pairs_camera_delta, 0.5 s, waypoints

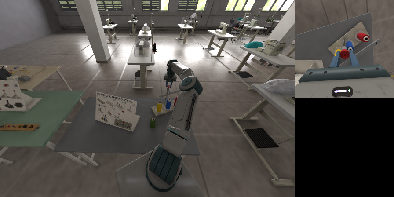R 205 -123 963, 0 71 70, 98 14 -14, 29. Base. Head -27 44. Camera 867, 0 -72 -70

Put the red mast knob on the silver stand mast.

position x=-2 y=+2 z=+2 rotation rx=-0.2 ry=+0.0 rz=+0.0 grip=-29 | base forward=+0 left=+0 turn_left=+0.0 | head pan=+0.1 tilt=+0.0
